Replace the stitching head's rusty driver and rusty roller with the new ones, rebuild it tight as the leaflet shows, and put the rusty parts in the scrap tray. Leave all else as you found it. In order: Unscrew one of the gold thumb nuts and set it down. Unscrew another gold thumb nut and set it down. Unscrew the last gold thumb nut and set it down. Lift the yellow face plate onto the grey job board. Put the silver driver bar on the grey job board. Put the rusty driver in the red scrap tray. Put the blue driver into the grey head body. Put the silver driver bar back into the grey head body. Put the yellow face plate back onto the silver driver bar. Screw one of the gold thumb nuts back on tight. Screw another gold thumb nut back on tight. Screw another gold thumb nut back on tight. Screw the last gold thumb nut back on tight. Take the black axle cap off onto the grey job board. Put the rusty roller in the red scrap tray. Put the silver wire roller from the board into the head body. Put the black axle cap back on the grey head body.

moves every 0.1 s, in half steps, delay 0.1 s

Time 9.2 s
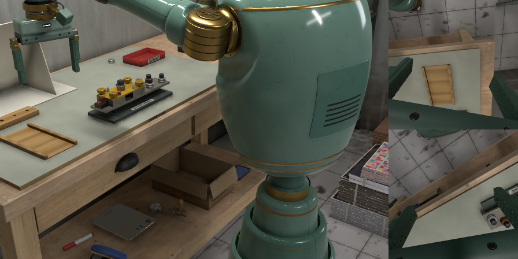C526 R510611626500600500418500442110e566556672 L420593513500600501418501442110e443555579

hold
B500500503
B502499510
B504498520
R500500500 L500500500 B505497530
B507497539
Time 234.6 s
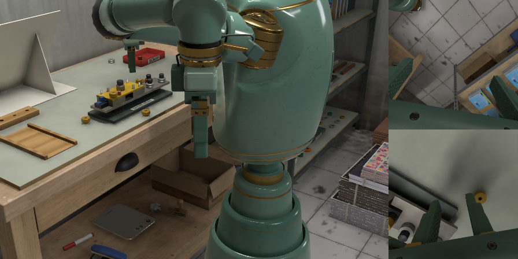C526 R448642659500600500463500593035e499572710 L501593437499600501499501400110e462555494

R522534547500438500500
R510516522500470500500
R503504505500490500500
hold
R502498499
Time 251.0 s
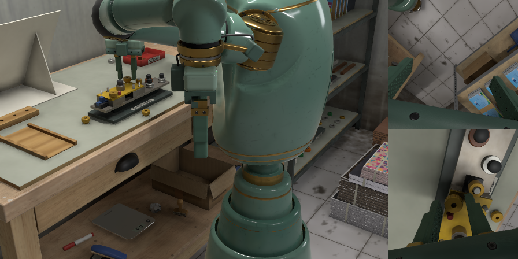C526 R446637627500600500600500506033e476582693 L501593437499600501499501400110e462555494

R502500499500388500500
R502498499500390500500
R500498500500390500500
R500498500500390500500
R503500501500390500500
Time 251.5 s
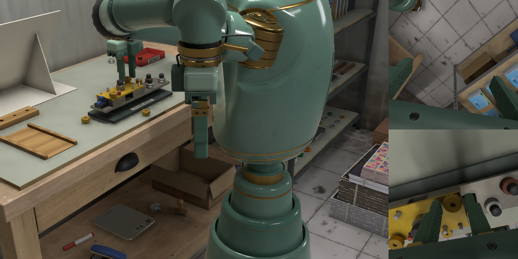C526 R446637627500600500545500589033e476575692 L501593437499600501499501400110e462555494

R501498502501388502500
R500498500501388502500
R500498500500390500500
R502498499500390500500
R500500500500390500500
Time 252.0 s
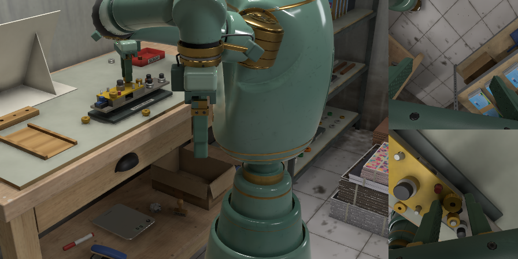C526 R446637627500600500445500583033e475570692 L501593436499600501499501400110e462555494

R502500499500390500500
R500498500500390500500
R503498501500390500500
R500498500500388500500e500474496
R500500500500388500500
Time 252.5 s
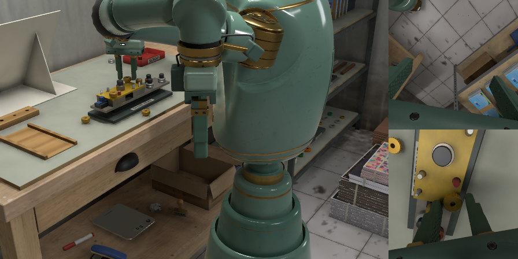C526 R446637627500600500400500495033e475564691 L501593437499600501499501400110e462555494

R500500500500390500500
R502498499500392500500
R502498499500390500500
R501500502500390500500
R500498500500388500500
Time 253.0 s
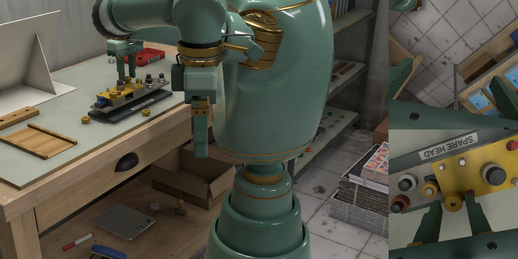C526 R446637627500600500454500411033e475560690 L501593437499600501499501400110e462555494

R500498500503388501500
R500498500501388502500
R503500501500414500500
R503500501500460500500
hold
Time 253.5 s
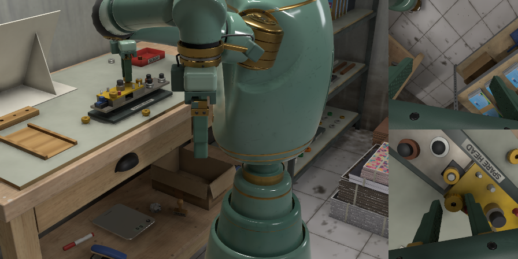C526 R446637627500600500540500409033e475558689 L501593436499600501499501400110e462555494

R500498500
R500498500500500500480
hold
hold
hold
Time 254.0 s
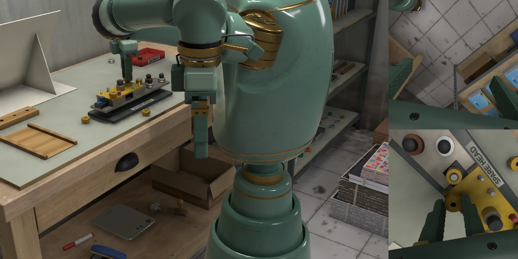C526 R446637627500600500542500409023e475558689 L501593436499600501499501400110e462555494

R500500500500526500500
R500500500500570500500
R501500502500600500500
R501500502500608500500
R501500502500610500500e498506501
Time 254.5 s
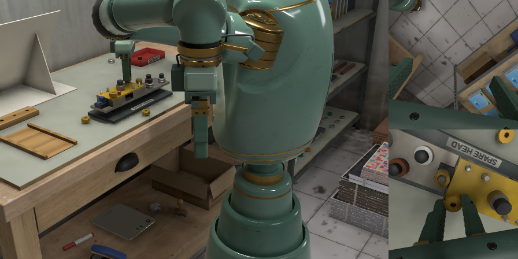C526 R446637627500600500479500402023e475560690 L501593436499600501499501400110e462555494

R501500502500610500500
R501500502500610500500
R501500502500610500500
R501500502498610501500
R501500502498610501500
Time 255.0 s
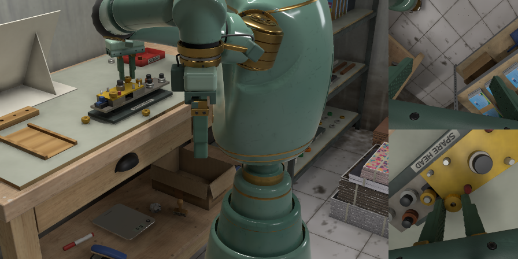C526 R446637626500600500405500469023e475563690 L501593436499600501499501400110e462555494

R501500502500612500500
R501500502500612500500
R501500502500612500500
R501500502500610500500
R501500502500612500500
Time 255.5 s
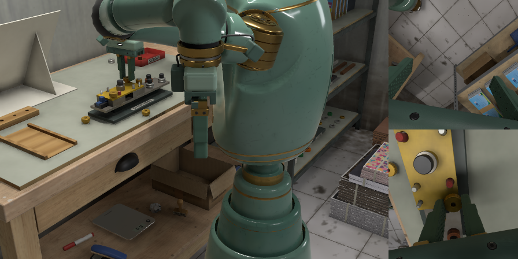C526 R446637626500600500425500567023e475569692 L501593436499600501499501400110e462555494

R501500502500610500500
R501500502500610500500
R501500502500612500500
R501500502500610500500
R501500502500612500500
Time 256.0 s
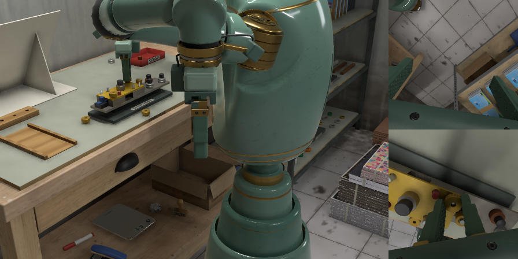C526 R446637626500600500520500598023e475574692 L501593436499600501499501400110e462555494

R501500502500610500500
R501500502500612500500
R501500502500612500500
R501500502500610500500e504516503
R501500502500610500500
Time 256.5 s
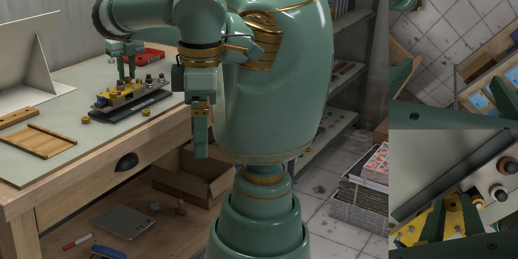C526 R446637626500600500594500533023e476580693 L501593436499600501499501400110e462555494

R501500502500612500500
R501500502500610500500
R501500502500610500500
R501500502500586500500
R501500502500540500500
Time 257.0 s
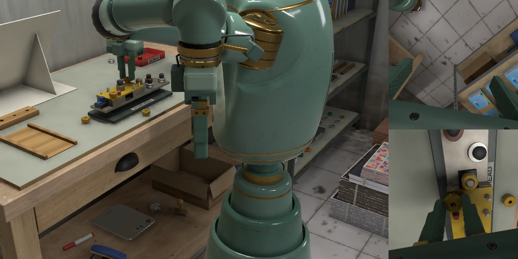C526 R446637626500600500580500441023e476586692 L501593436499600501499501400110e462555494

hold
hold
R501500502500500500514
R501500502500500500510
hold
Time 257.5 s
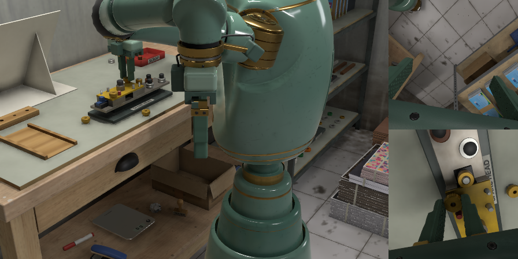C526 R446637627500600500577500436033e476587692 L501593437499600501499501400110e462555494

hold
R500498500500492500500
R500498500500454500500
R500498500500412500500
R502498499500392500500
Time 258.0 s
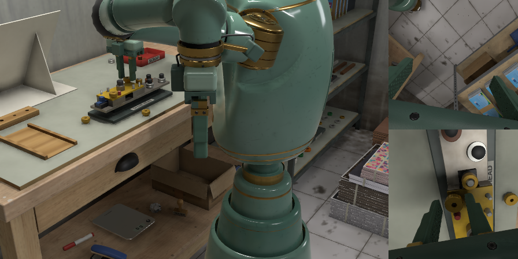C526 R446637627500600500594500466033e476584692 L501593437499600501499501400110e462555494

R502498499501390502500
R503500501500390500500
R501500502500388500500
R500498500500390500500
R502498499500390500500
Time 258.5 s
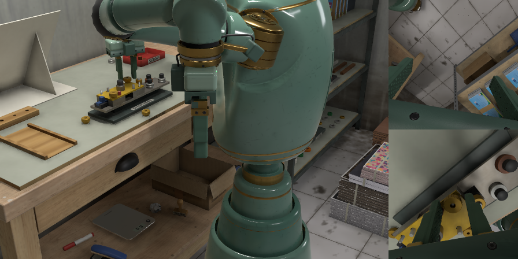C526 R446637627500600500577500563033e476578693 L501593437499600501499501400110e462555494

R500498500500388500500e501472502
R500498500500390500500
R500498500500390500500
R500500500500388500500
R500500500498388501500
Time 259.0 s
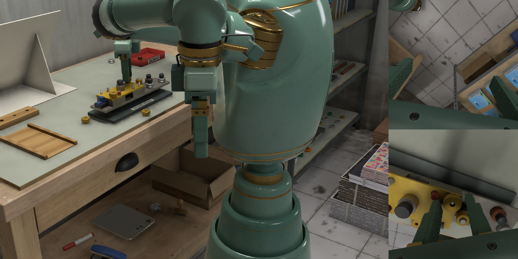C526 R446637627500600501483499599033e475572692 L501593437499600501499501400110e462555494

R502498499498390501500
R503498501500390500500
R502498499500390500500
R500498500500390500500
R500500500500390500500
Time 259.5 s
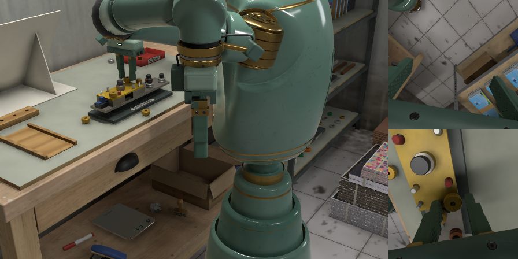C526 R446637627500600500407500535033e475567691 L501593436499600501499501400110e462555494

R500500500500390500500
R500498500500390500500e498474492
R500498500501390502500
R502498499500390500500
R502500499500388500500
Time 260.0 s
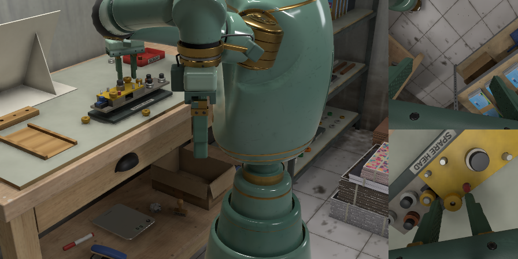C526 R446637627500600500422500438033e475562690 L501593436499600501499501400110e462555494

R501500502500388500500
R500498500500388500500
R502500499500390500500
R500500500500388500500
R501498502502398499500
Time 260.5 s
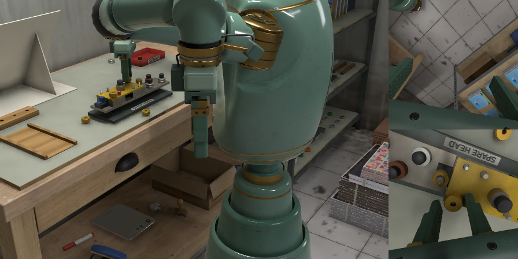C526 R446637627500600500515500401033e475558689 L501593436499600501499501400110e462555494

R500498500501436502500
R502500499500478500500
hold
R501500502500500500479
R500498500
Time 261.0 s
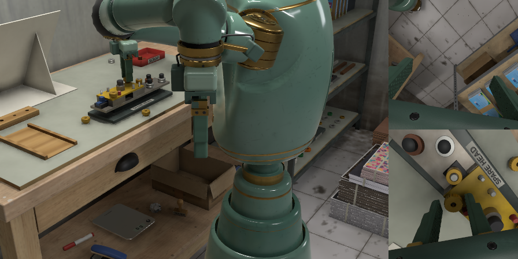C526 R446637627500600500542500409031e475557688 L501593437499600501499501400110e462555494

hold
hold
R500498500500508500500
R500498500500546500500
R501498502500588500500
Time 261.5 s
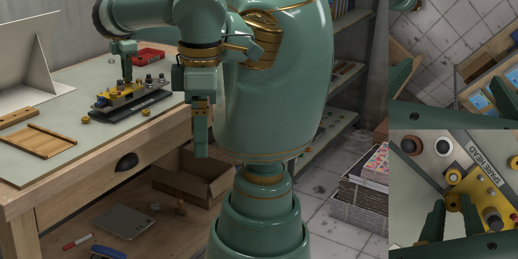C526 R446638627500600500528500404024e475558689 L501593437499600501499501400110e462555494

R501498502500608500500
R501498502500610500500
R501498502500610500500
R501498502500612500500
R501498502500610500500e502506504
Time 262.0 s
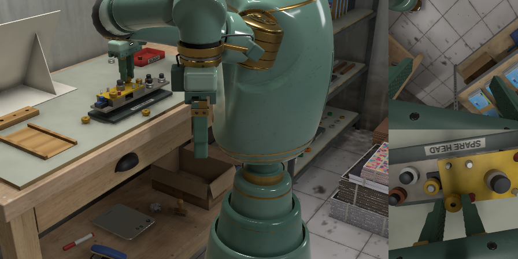C526 R446638627500600500433500426024e475562690 L501593436499600501499501400110e462555494

R501498502500610500500
R501498502500612500500
R501498502500610500500
R501498502500610500500
R501498502500610500500
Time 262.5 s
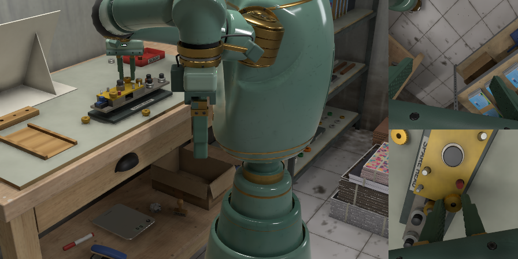C526 R446638626500600500402500520024e475566691 L501593436499600501499501400110e462555494

R501498502500612500500
R501498502500612500500
R501498502500610500500
R501498502500612500500
R501498502498612501500
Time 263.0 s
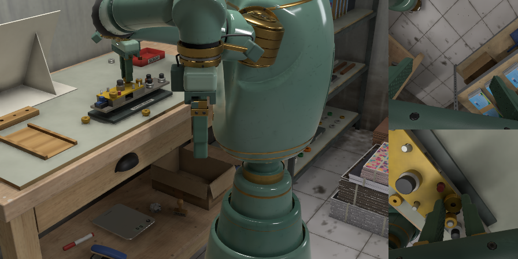C526 R446638626500600500468500595024e475571692 L501593436499600501499501400110e462555494

R501498502498610501500
R501498502500610500500e500514504
R501498502500612500500
R501498502500612500500
R501498502498612501500
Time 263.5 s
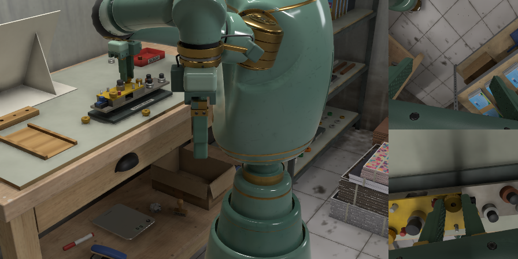C526 R446638626500600500566500576024e475577692 L501593436499600501499501400110e462555494

R501498502498612501500
R501498502499612498500
R501498502499610498500
R501498502500610500500
R501498502502612499500
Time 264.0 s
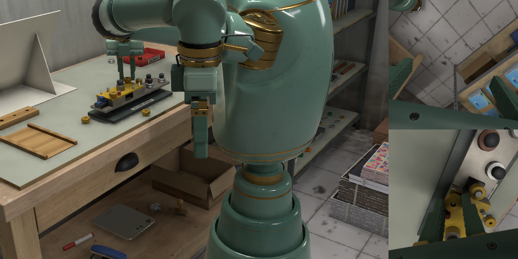C526 R446638626499600500598501481024e476583693 L501593436499600501499501400110e462555494

R501498502499602498500
R501498502499566498500
hold
R502498504500504500500
hold
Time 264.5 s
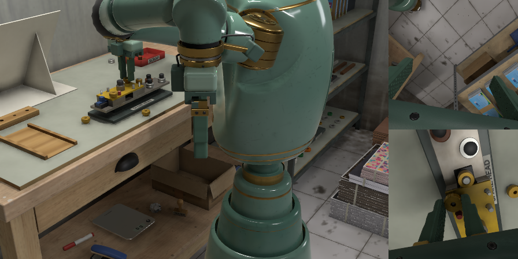C526 R446638626500600500577500436024e476587692 L501593436499600501499501400110e462555494

hold
R501498502502498499515
R501498502502498499509
R501498502500490500500
R503500501500454500500e499482503
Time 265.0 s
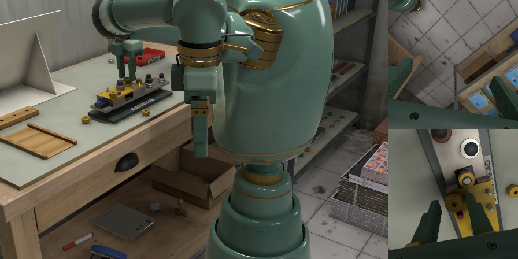C526 R446637627500600500579500438033e476587692 L501593437499600501499501400110e462555494

R502498499500412500500
R500498500500392500500
R500498500500392500500
R500498500500390500500
R502498499500390500500
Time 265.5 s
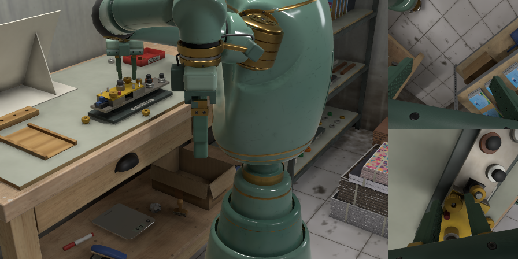C526 R446637627500600500596500527033e476580693 L501593437499600501499501400110e462555494

R502500499500390500500
R500500500500390500500
R500498500500390500500
R502498499500390500500
R502500499501390502500
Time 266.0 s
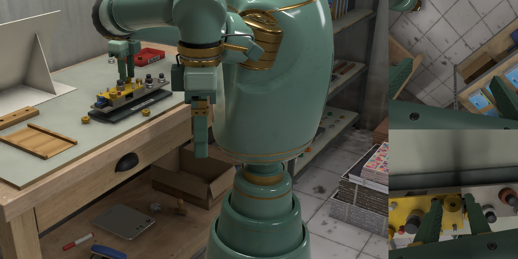C526 R446637627500600500526500597033e475574692 L501593437499600501499501400110e462555494

R500500500500390500500
R500500500500392500500e502472499
R501498502500398500500
R503498501500436500500
hold
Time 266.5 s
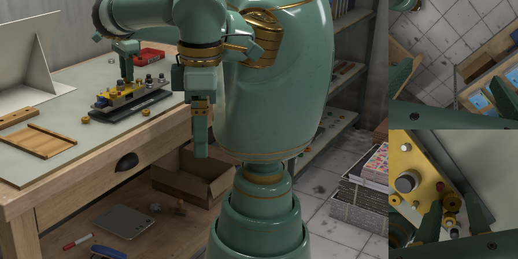C526 R446638627500600501441500581033e475569692 L502593436499600501499501400110e462555494

hold
R500498500498500501480
R500498500
hold
hold
R500498500500508500500
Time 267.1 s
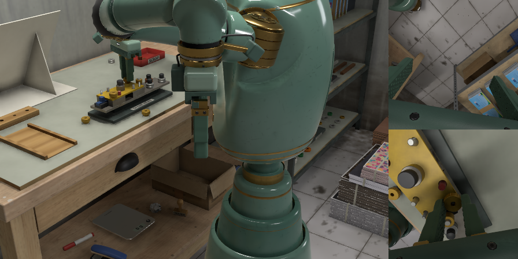C526 R446638627500600500440500580023e475569692 L501593436499600501499501400110e462555494

R500498500500546500500
R498498501500588500500
R499498503500606500500
R499498503500610500500
R499498503500612500500
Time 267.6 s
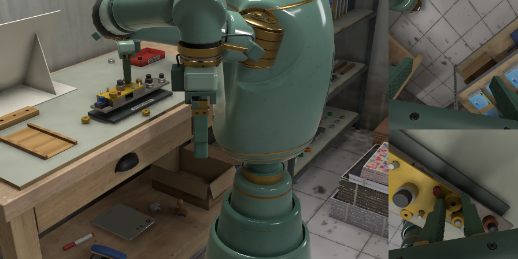C526 R446638626500600500500500600023e476573692 L501593436499600501499501400110e462555494

R499498503500612500500
R499498503500612500500
R499498503500610500500
R499498503500610500500
R500498504500612500500
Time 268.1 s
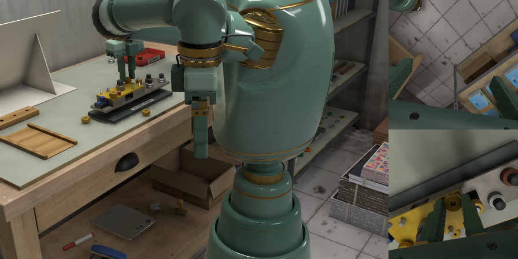C526 R446638626500600500586500551023e476579693 L501593436499600501499501400110e462555494

R500498504500610500500
R500498504500612500500
R500498504500614500500e500516500
R502498504500606500500
R501498502500566500500
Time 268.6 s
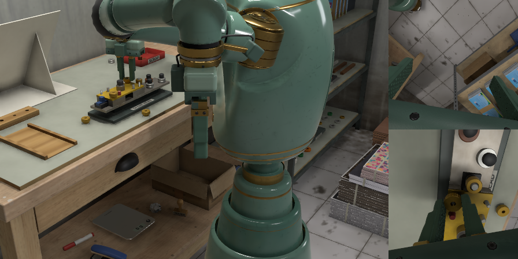C526 R446638627500600500588500453024e476585693 L501593437499600501499501400110e462555494

R500498500500524500500
hold
hold
R498500501500500500515
R498500501500500500512
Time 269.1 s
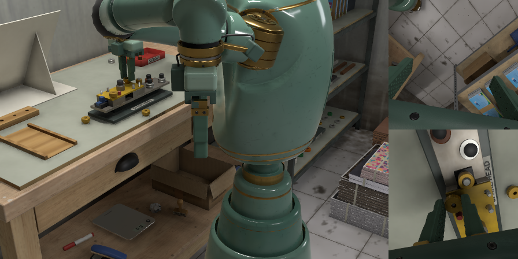C526 R446638627500600500577500437025e476586693 L501593437499600501499501400110e462555494

hold
R502498499
R500494496500496500500
R490472483500474500500
R477454465500448500500
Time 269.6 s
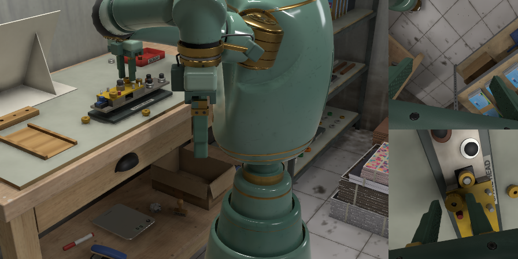C526 R445637626500600500580500439035e475584691 L501593437499600501499501400110e462555494

R465460446500426500500
R457476437500410500500
R452486432500402500500
R455488433499402503500
R455488433499404503500
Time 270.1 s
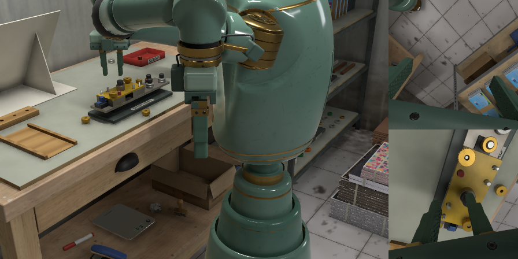C526 R434629611501600500599499512035e464575675 L501593436499600501499501400110e462555494

R452488432499402503500
R452488432498402501500
R455490433498402501500
R463506445499402503500
R472528460499402503500
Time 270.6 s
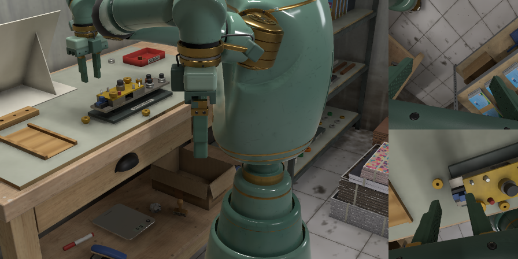C526 R422626593501600500551499586035e457568654 L501593436499600501499501400110e462555494

R483552477499402503500
R494572492498402501500
R500582500498402501500
R499578503499408503500
R501552502499440503500
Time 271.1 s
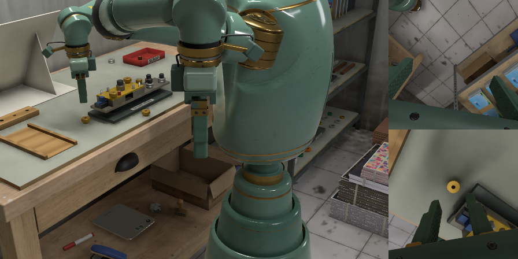C526 R419643589501600500462500593035e456576649 L501593437499600501499501400110e462555494

R502524499500472500500
R502506499500490500500
hold
hold
R499520503
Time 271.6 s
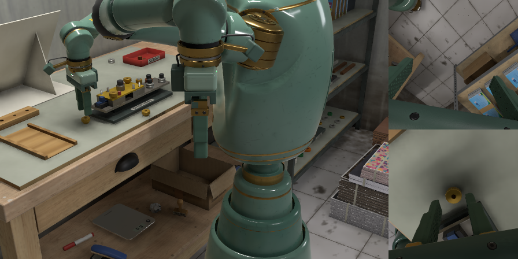C526 R419649588500600500443500582035e456577649 L501593436499600501499501400110e462555494

R499538503
R500530500
R500510500
R500502500
hold
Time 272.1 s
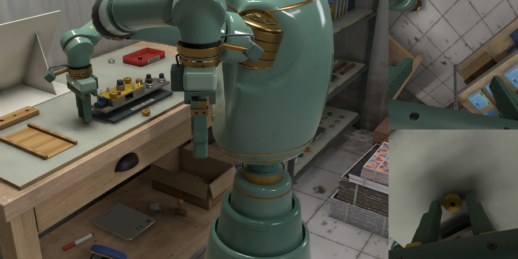C526 R419654589500600500444500583035e456581648 L501593436499600501499501400110e462555494

hold
R500498500500500500478
hold
hold
hold
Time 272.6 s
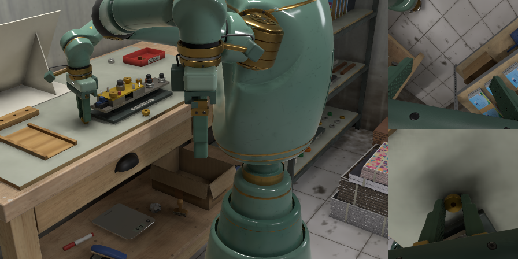C526 R418654589500600500444500583024e456581648 L501593436499600501499501400110e462555494

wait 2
R503468501500484500500
R503438501500462500500
R503434501500432500500
R502448499500408500500
R502456499500396500500
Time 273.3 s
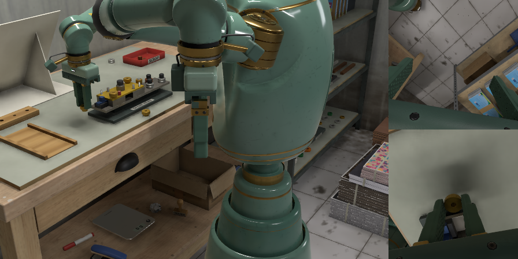C526 R418642589500600500412500548024e456572649 L501593436499600501499501400110e462555494

R503460501500394500500
R504464505500394500500
R506468508500394500500
R509474514500394500500
R510478517500396500500
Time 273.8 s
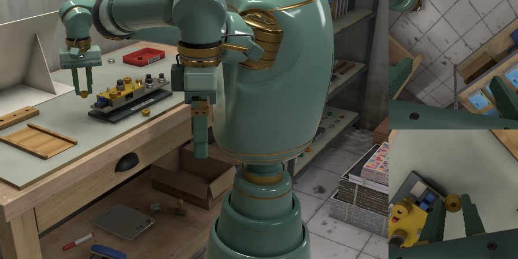C526 R420633590500600500412500452024e458563651 L501593436499600501499501400110e462555494

R513484523500394500500
R517488525500392500500
R519494531500394500500
R518496533500394500500
R521498534502394499500
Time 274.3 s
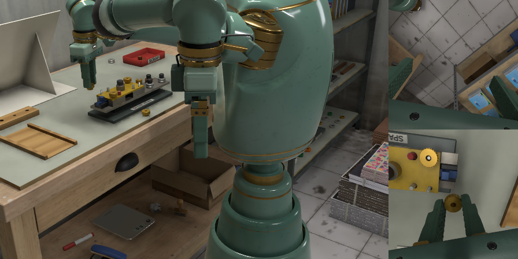C526 R424631598500600499493499400024e460559659 L501593436499600501499501400110e462555494

R520498533503400501500
R513500523500434500500
R507500510500470500500
R502500504500490500500
R500498500
